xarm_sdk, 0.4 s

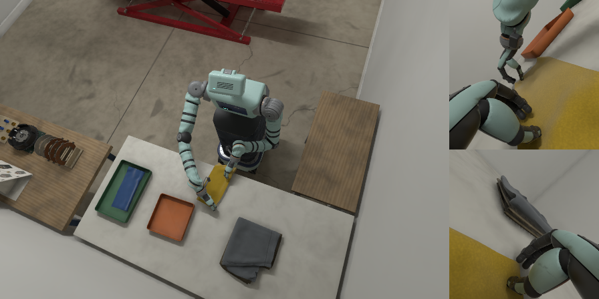R 688 68 19, 19 26 -95, 56 77 32, 22, tips 13 22 104, 18 57 105, 3 57 105. L 472 82 19, 32 -4 -95, -94 10 -33, 21, tips 13 -23 105, 18 -57 105, 4 -57 105. Base. Camera 826 362 1580, -30 -21 -93, -35 93 -10
right.set_servo_cartesian([687.6, 67.9, 18.8, 161.2, 0.1, 144.0])
right.set_gripper_position(236)
right.move_thumb(12.8, 21.9, 104.3)
right.move_index(17.7, 56.6, 105.3)
right.move_middle(3.4, 57.1, 105.5)
left.set_servo_cartesian([472.0, 82.0, 18.8, -161.0, -0.2, -96.3])
left.set_gripper_position(224)
left.move_thumb(13.0, -23.0, 105.0)
left.move_index(17.6, -57.1, 105.3)
left.move_middle(3.5, -56.7, 105.3)
base.move(0.0, 0.0, 0.0)

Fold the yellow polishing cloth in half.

right.set_servo_cartesian([689.5, 70.4, 16.4, 161.2, 0.1, 144.7])
right.set_gripper_position(246)
right.move_thumb(13.9, 21.0, 104.8)
right.move_index(17.7, 55.8, 104.8)
right.move_middle(3.4, 56.7, 105.0)
left.set_servo_cartesian([473.7, 82.1, 15.8, -161.0, -0.2, -95.8])
left.set_gripper_position(308)
left.move_thumb(13.0, -15.0, 105.0)
left.move_index(17.6, -57.0, 105.3)
left.move_middle(3.6, -56.6, 105.4)
base.move(0.1, 0.2, 0.0)
